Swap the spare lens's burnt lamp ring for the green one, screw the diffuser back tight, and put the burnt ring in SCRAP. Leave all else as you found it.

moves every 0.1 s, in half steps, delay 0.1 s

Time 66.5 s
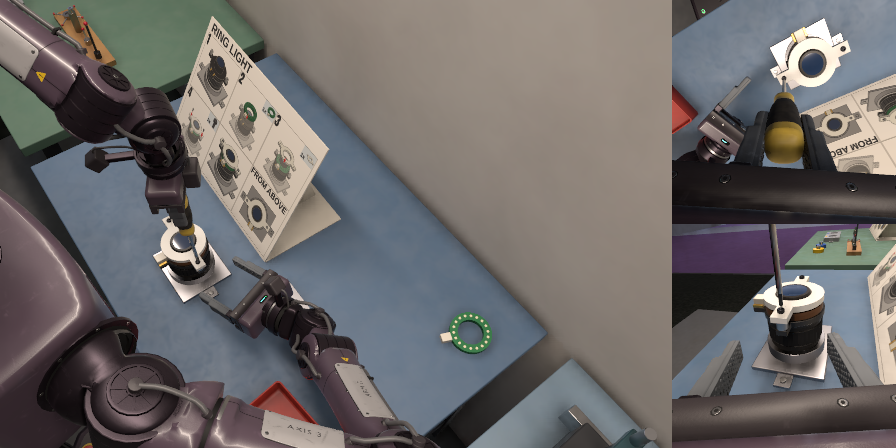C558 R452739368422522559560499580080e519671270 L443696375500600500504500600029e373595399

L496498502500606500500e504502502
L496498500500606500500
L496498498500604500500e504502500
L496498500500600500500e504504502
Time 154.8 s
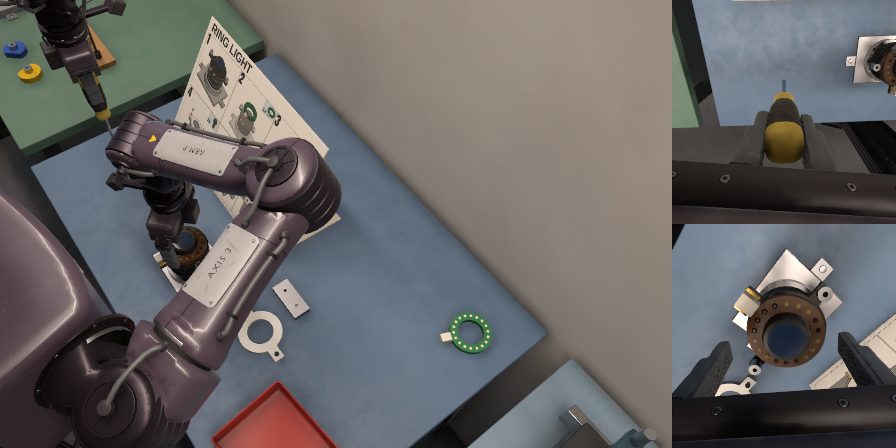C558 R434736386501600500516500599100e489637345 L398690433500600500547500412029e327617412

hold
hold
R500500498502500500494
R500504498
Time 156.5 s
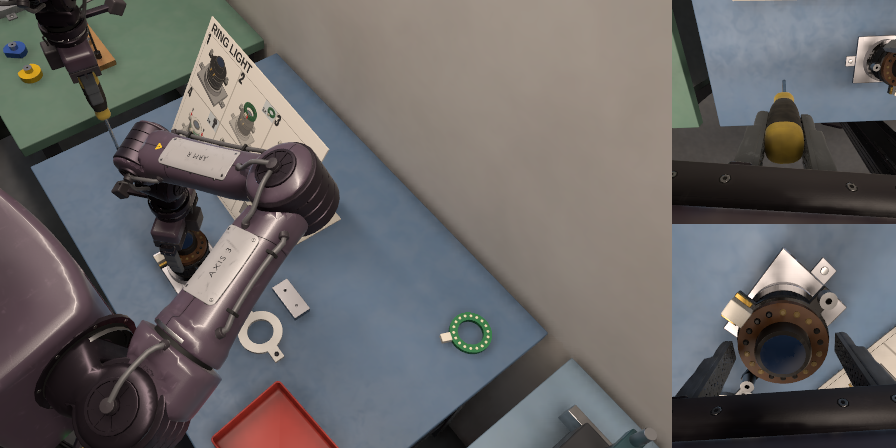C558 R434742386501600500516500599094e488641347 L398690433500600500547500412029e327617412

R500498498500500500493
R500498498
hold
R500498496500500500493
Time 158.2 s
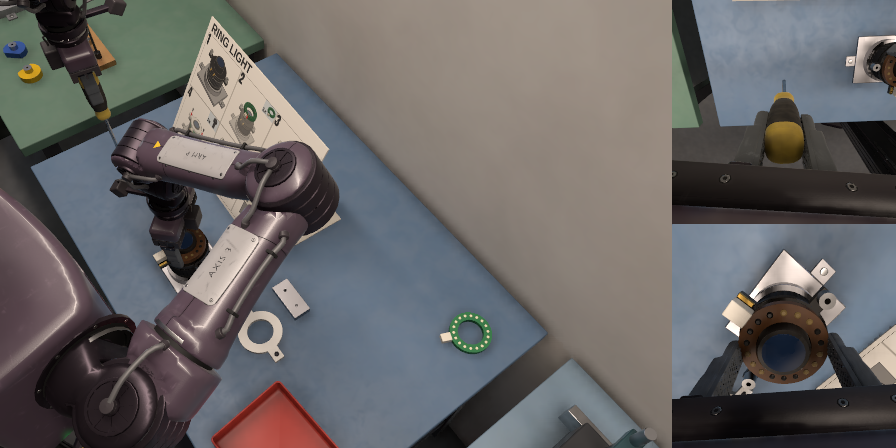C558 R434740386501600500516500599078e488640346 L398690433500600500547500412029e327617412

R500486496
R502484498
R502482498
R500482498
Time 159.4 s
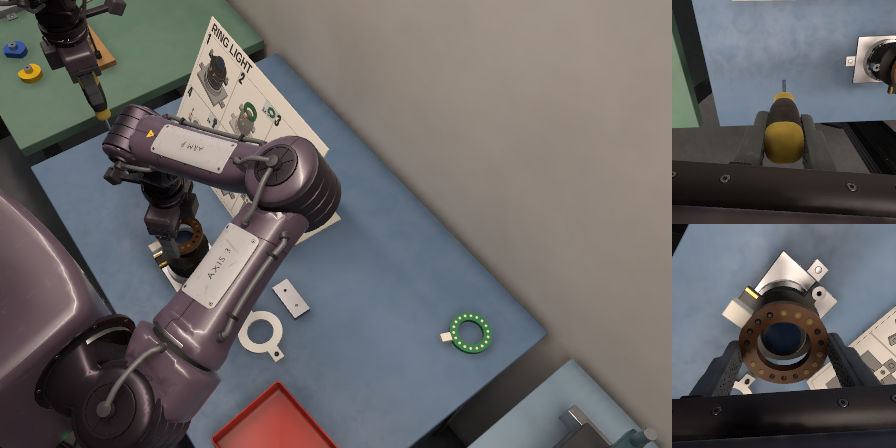C558 R434732386501600500516500599078e489636344 L398690433500600500547500412029e327617412

R527498477
R540500468500504500500
R550500461500506500500
R559498456500508500500
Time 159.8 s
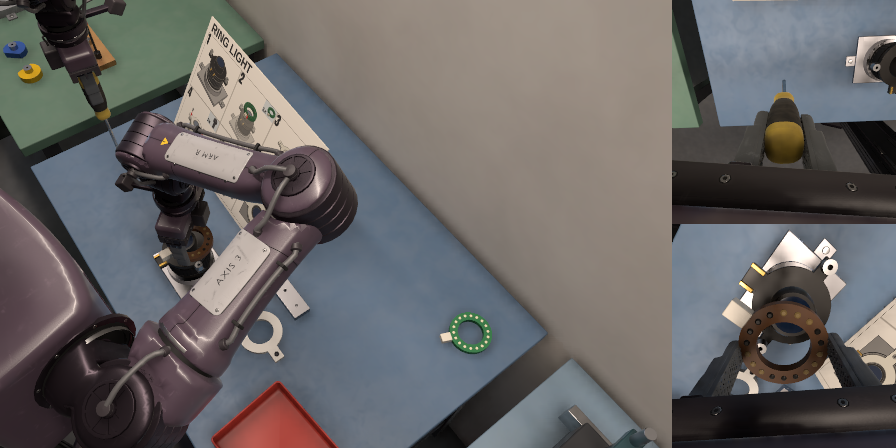C558 R440732382501600500518500598078e494636341 L398690433500600500547500412029e327617412

R561498452500508500500e546492444
R563502452500508500500e544494442
R563504452500508500500e542500440
R563504452500510500500
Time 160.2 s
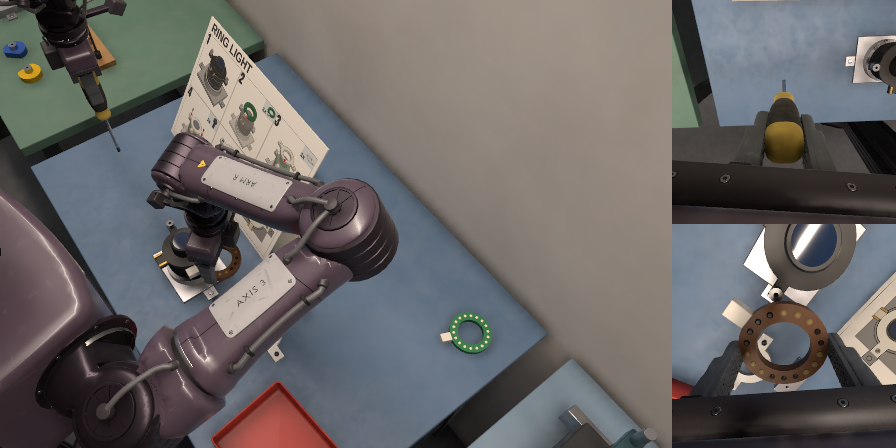C558 R454733372500600500524499597078e504635328 L398690433500600500547500412029e327617412

R563506450500510500500
R562506446500510500500
R558506442498512500500
R556508443498512498500
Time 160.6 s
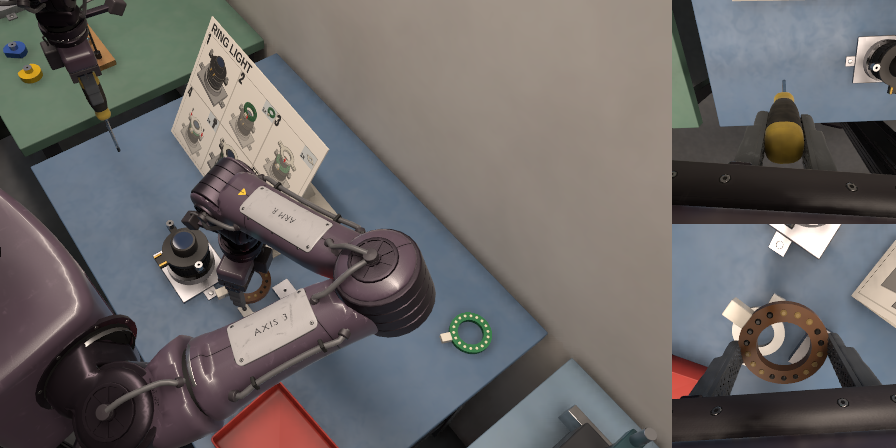C558 R469734360500600500533500594078e515636309 L398690433500600500547500412029e327617412

R558510444500512498500
R556512443500510500500
R552514443500510500500e512510423
R554514445500512500500
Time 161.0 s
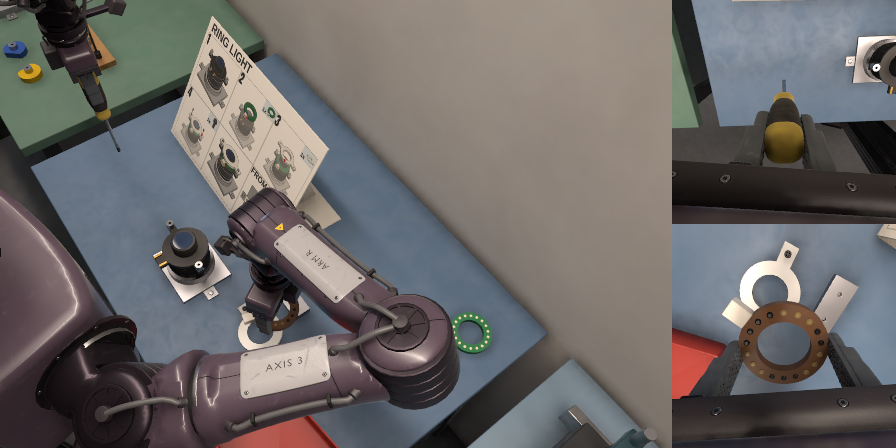C558 R482737348500600500541500591078e519639291 L398690433500600500547500412029e327617412

R556512445500512500500
R556512445500512500500
R556514445500512498500
R552514447498512498500
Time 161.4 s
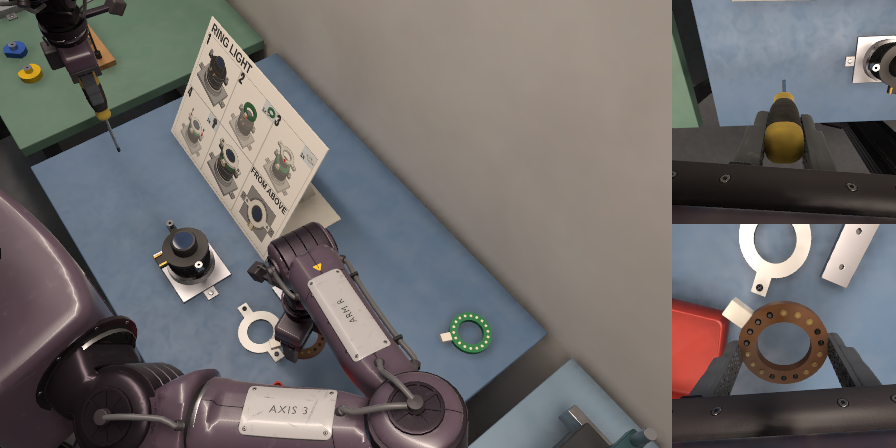C558 R493740338500600500548500588078e520643277 L398690433500600500547500412029e327617412

R545510450500510500500
R534508461500508500500
R523506472
R512502485498502498500
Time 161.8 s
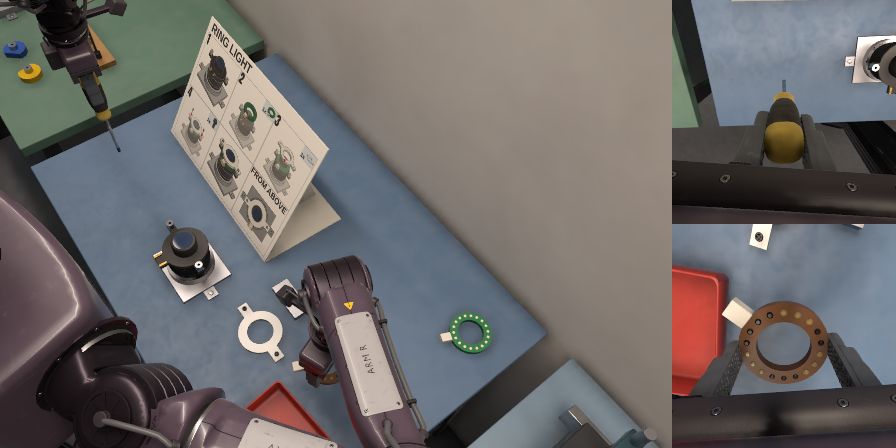C558 R502743328500600500554500584078e517649261 L398690433500600500547500412029e327617412

hold
hold
hold
hold
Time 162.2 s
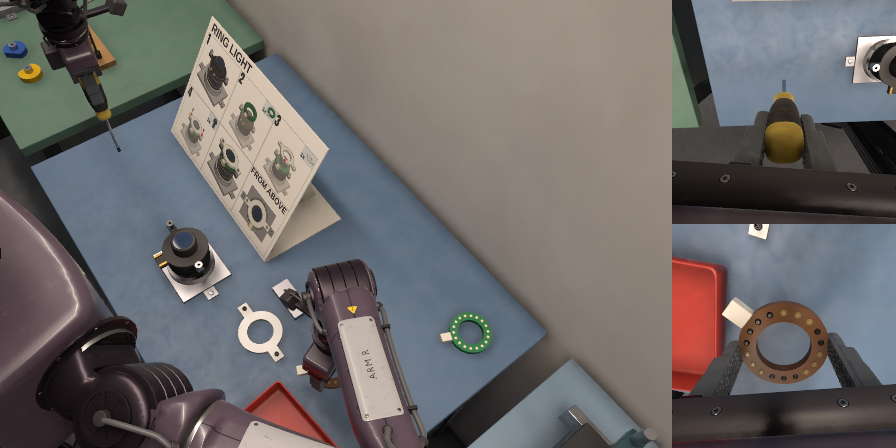C558 R503743327501600500554500584078e516650260 L398690433500600500547500412029e327617412

R498498498502500500500
R496498496502504500500
R493500489500510502500
R488502481498516504500
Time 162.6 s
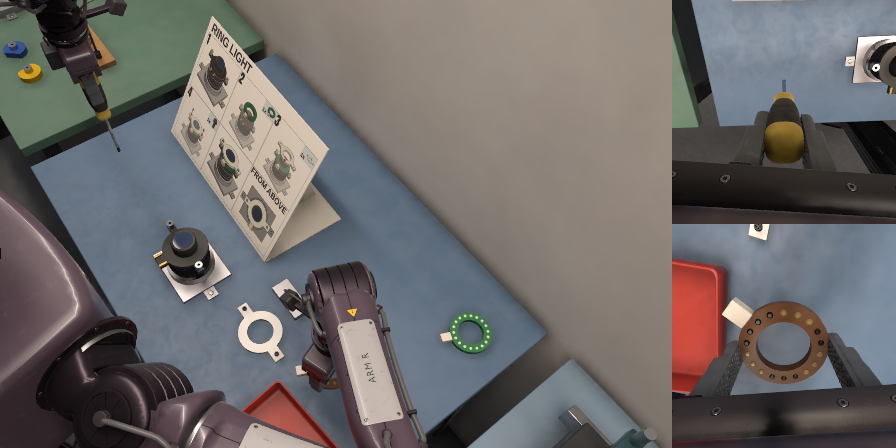C558 R503743327501600500556499583078e516650259 L398690433500600500547500412029e327617412

R485502470498522504500
R481502466498526504500
R480502462498528504500
R480502460497530506500
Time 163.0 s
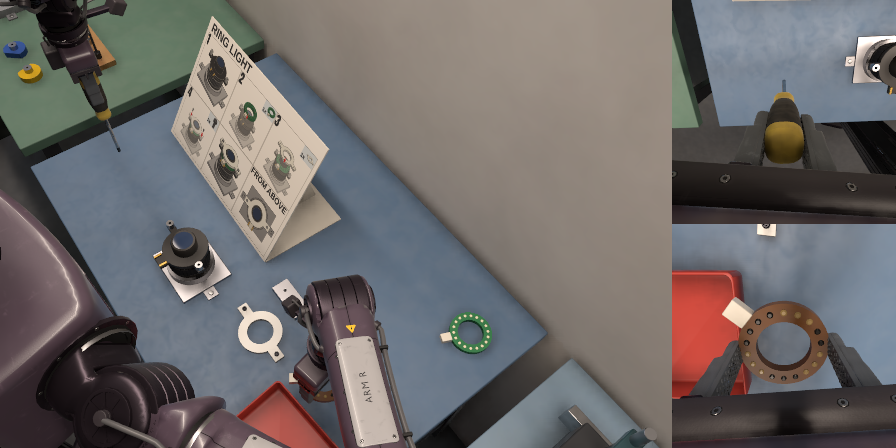C558 R499744320497600498572503570078e513654251 L398690433500600500547500412029e327617412

R484504460497532506500
R484504460498532504500
R484504460496530504500
R482504462495530506500
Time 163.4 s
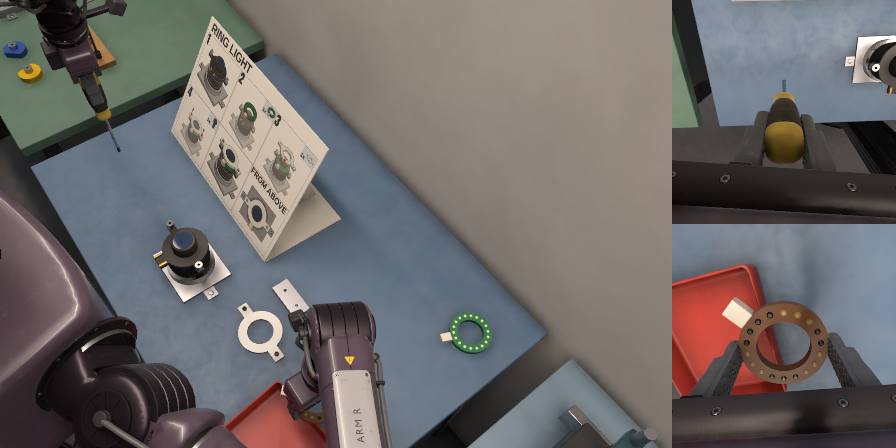C558 R496745311493600498586507550078e507659242 L398690433500600500547500412029e327617412

R480504464496530504500
R477504465496532504500e471512467 Le502498500
R477504465496532504500e475506471
R475506465496530504500e475500471
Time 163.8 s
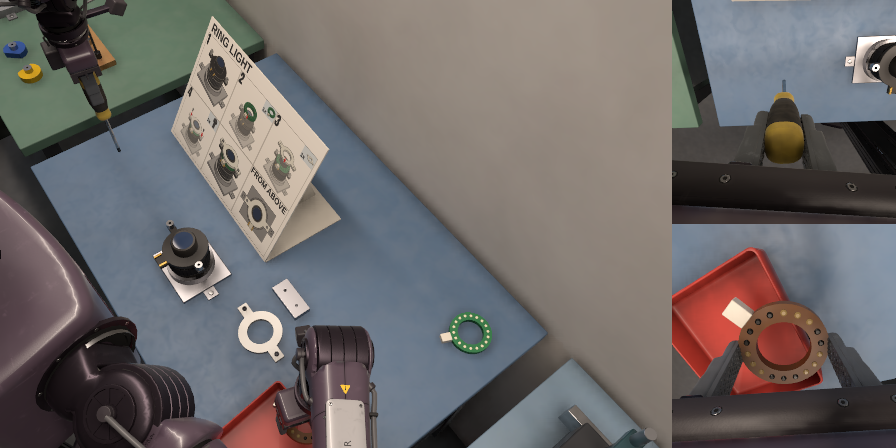C558 R491746304489599497595512528078e501663234 L398690433500600500547500412029e327617412

R475506467496530502500e475496473
R473506467496530502500e472496475
R475508467496532502500e468504475
R479518474496526500500e476504479
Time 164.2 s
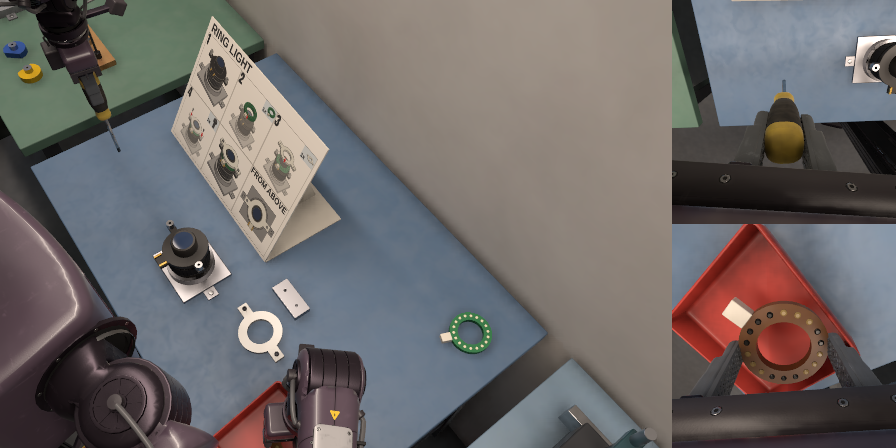C558 R487748297487599496599513508078e496662230 L398690433500600500547500412029e327617412

R488532485499516494500e489500489
R496540496501508488500e504490500
R502538500503504488500e509484509
R502532502503500490500
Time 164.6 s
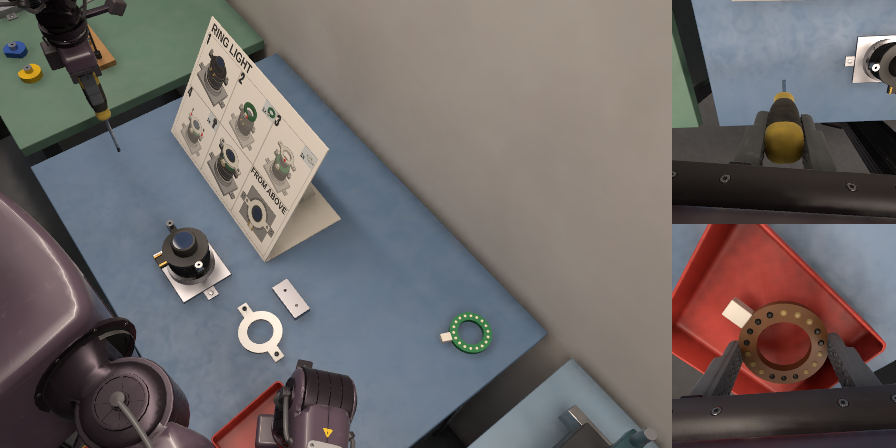C558 R485755295492600497600508496078e493662227 L398690433500600500547500412029e327617412

R500524500503500492500
R498514500503500494500
hold
hold
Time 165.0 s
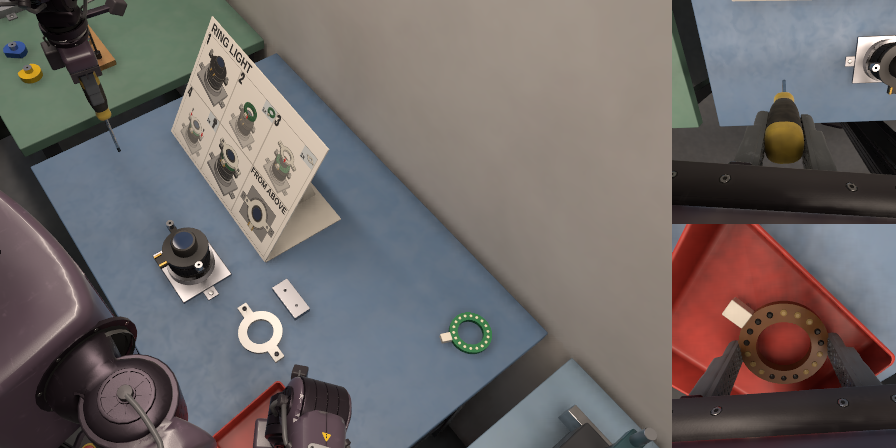C558 R486760295497600499600503496078e494660228 L398690433500600500547500412029e327617412

hold
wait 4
R498500500
hold
hold
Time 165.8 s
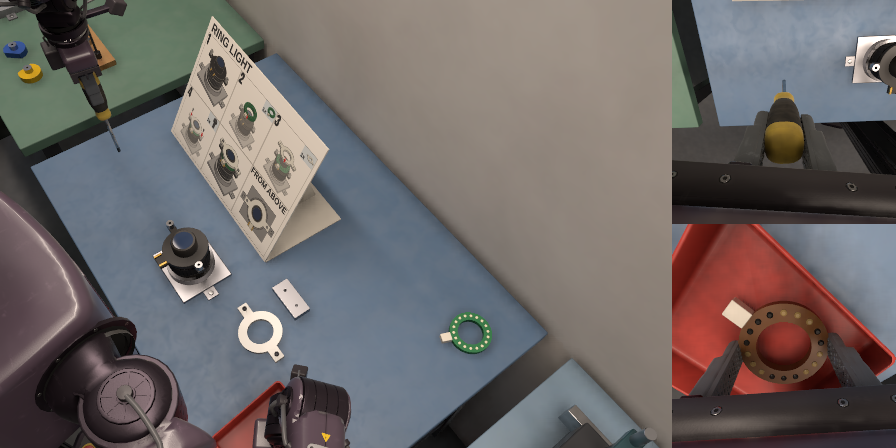C558 R486760295497600499600503496078e494661228 L398690433500600500547500412029e327617412

hold
R498500498500500498500
R498504498500500496518
hold
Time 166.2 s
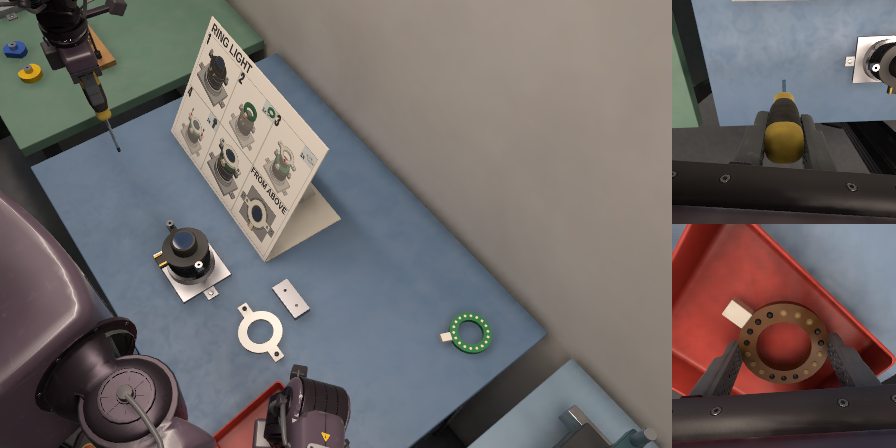C558 R486760295498600499600502496078e494660228 L398690433500600500547500412029e327617412

R498500500500500498500
hold
hold
hold
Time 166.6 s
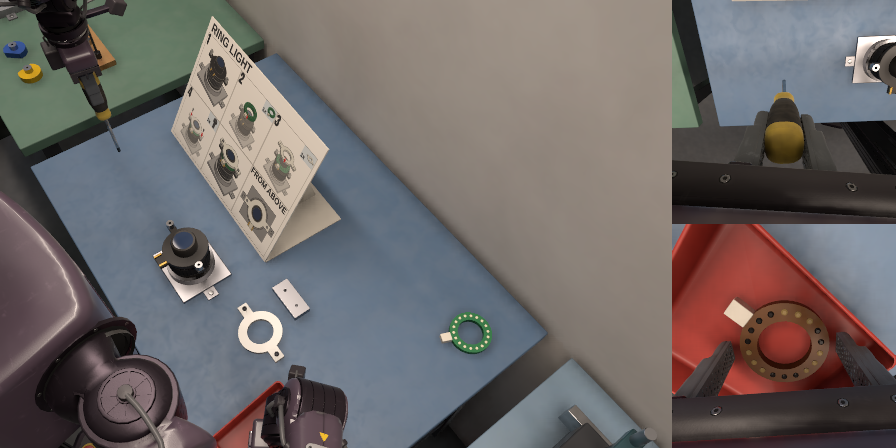C558 R485760295499600499600501496096e495660229 L398690433500600500547500412029e327617412

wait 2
R498484498500500504500
R496468500499500510500
R496452502496498516500
R504444504496496518500
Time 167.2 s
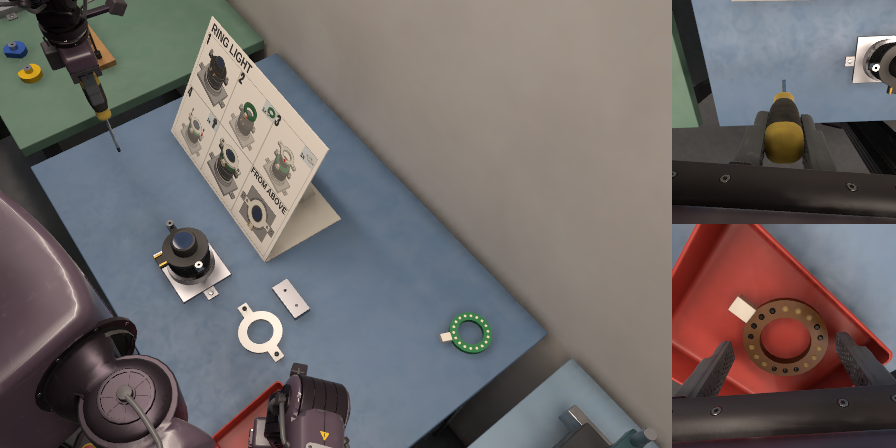C558 R485757295495600499600505496096e494660228 L398690433500600500547500412029e327617412

R528454519497492510500
R553470534500486502500
R564482543502482498500
R564490545504482496506
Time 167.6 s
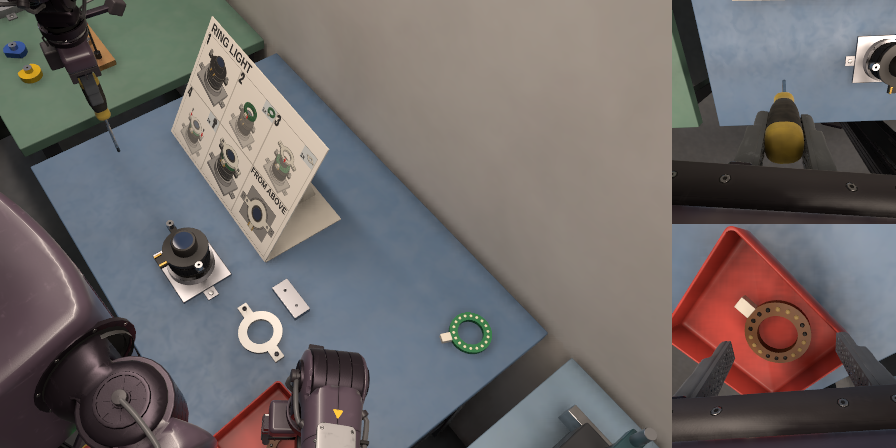C558 R491748300488599496599512503096e498661231 L398690433500600500547500412029e327617412

R566494543503482494500
R566498539503484494500
R566502539502484496500
R566506541502482496500
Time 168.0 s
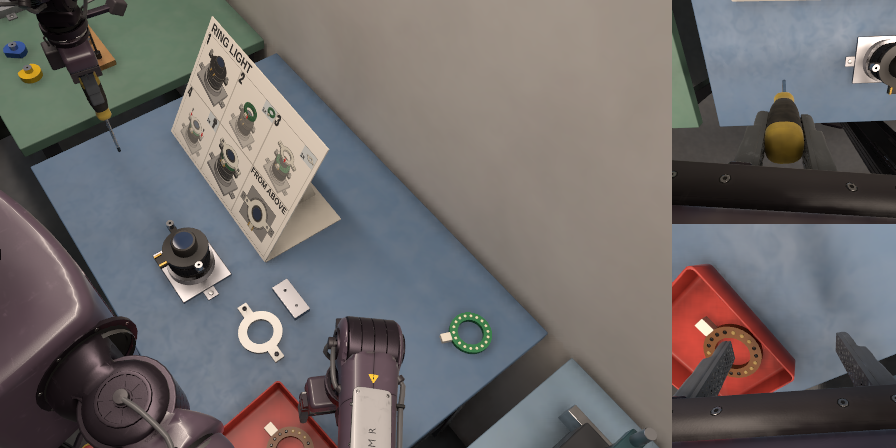C558 R506746310491600497598509516101e506660240 L398690433500600500547500412029e327617412

R568510541502482496500
R568510539502484496500
R569504537503484494500
R571498535503484494500
